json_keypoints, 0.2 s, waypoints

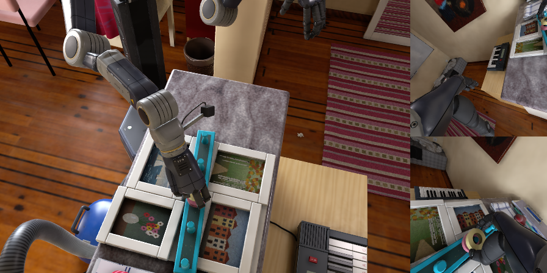R 764 -203 1079, 3 8 -100, 100 -9 2, 44, tips 15 17 125, 24 75 125, 6 77 125, -10 43 56, -22 42 51. L 520 260 1221, 0 0 -100, -100 0 0, 96, tips 15 12 123, 21 -106 124, 4 -106 125, -13 -107 122, -28 -104 102. Camera 1050 -352 1831, -46 28 -85, 51 86 1
{"right": {"points": [760.7, -212.5, 1198.2, 732.1, -199.9, 1078.0, 795.8, -205.8, 1079.3], "thumb": [14.6, 17.4, 124.5], "index": [24.1, 75.5, 124.9], "middle": [6.3, 77.3, 125.1], "ring": [-9.9, 43.1, 55.6], "little": [-21.7, 41.5, 50.9]}, "left": {"points": [520.7, 260.2, 1341.2, 462.4, 260.3, 1221.4, 578.4, 260.4, 1221.1], "thumb": [15.0, 12.0, 123.1], "index": [21.1, -105.6, 124.2], "middle": [4.0, -106.2, 125.3], "ring": [-12.5, -106.9, 121.5], "little": [-28.1, -104.4, 102.2]}}

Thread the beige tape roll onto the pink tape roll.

{"right": {"points": [761.0, -213.2, 1193.2, 739.9, -201.2, 1073.2, 788.9, -205.7, 1074.2], "thumb": [15.5, 27.2, 123.4], "index": [23.5, 70.6, 124.3], "middle": [6.3, 72.6, 124.2], "ring": [-10.1, 43.4, 55.4], "little": [-21.3, 41.5, 50.9]}, "left": {"points": [520.5, 260.3, 1341.2, 462.4, 260.4, 1221.3, 578.4, 260.5, 1221.1]}}
